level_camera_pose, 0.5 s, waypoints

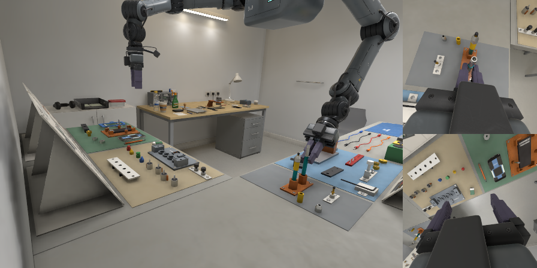R -276 74 977, 0 100 0, -40 0 91, 94. L 365 266 685, -55 71 -45, -64 0 77, 12. Base. Camera 360, 1 28 96, 100 -4 0
R431518494500600500460500591094 L591567421445571455436500577012 B500500500

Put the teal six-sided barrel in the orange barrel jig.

R431519494500600500460500591094 L591570421445571455436500577000
